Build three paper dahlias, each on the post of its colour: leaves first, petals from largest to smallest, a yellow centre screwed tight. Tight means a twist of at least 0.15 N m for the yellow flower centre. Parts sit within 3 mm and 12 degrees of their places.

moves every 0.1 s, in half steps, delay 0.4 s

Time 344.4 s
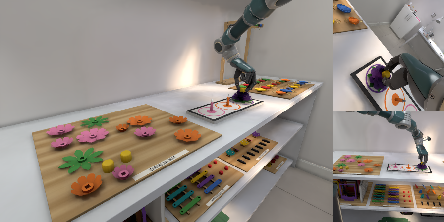C520 R587547445500600499587500450022t515527624i524563626m506565625r490543557l478542551e575461384

Rm500502500l500499502
Rt500502500r500500503l501498503
Ri500499500r500500502l501499504
R501496494501498498500r500500502
R502496496501492498500
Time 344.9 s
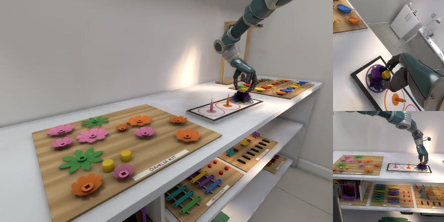C520 R587547445500600499587500450041t515518624i524575626m506573625r490542561l478540554e575461384

R502496496500482500500r500499501
R500496496500470500500r500499501
R501496494500464500500e529474498
R500494496500462500500
R499494497500460500500
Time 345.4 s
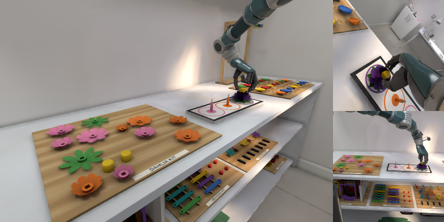C520 R587547445500600500589499454038t515520624i524573626m506574625r490541565l479539559e577460384

R500498496500460500500
R502498496500460500500
R502498496499462502500
R499498497499462502500
R502498496502460501500
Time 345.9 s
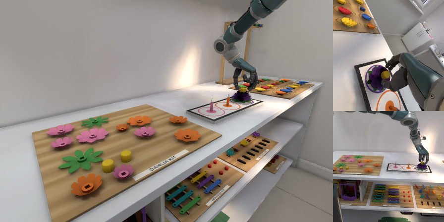C520 R587547445501600499599499487038t515520624i524573626m506574625r490540566l479539559e586452383

R501496498502460501500
R502498496500462500500
R499498497500462500500
R499498497500460500500
R499498497500460500500
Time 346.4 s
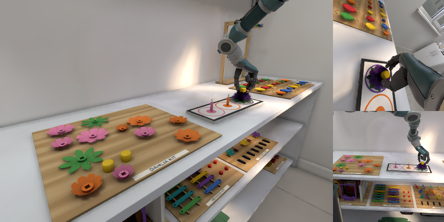C520 R587547445500600499598500520038t515520624i524573626m506574625r490540566l479539559e591447381

R502498496502462501500
R502498496502462501500
R499498497500460500500
R499498497500460500500
R499498497500462500500
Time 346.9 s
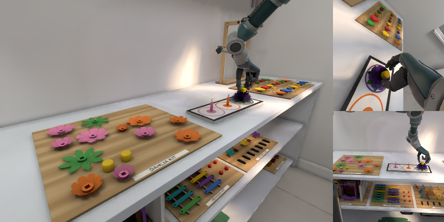C520 R587547445501600499584500554038t515520624i524573626m506574625r490540566l479539559e596441379

R502498496500462500500
R502498496502460501500
R499498497501460503500
R499500497499462502500
R499500497500462500500
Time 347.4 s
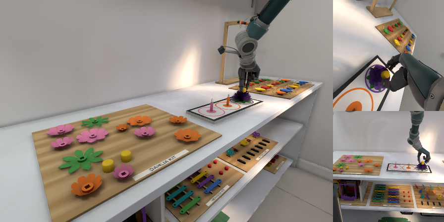C520 R587547445501600500557500582038t515520624i524573626m506574625r490540566l479539559e599434378

R501498498500462500500
R502498496500466500500
R499498497502476501500
R499500497502488501500
hold
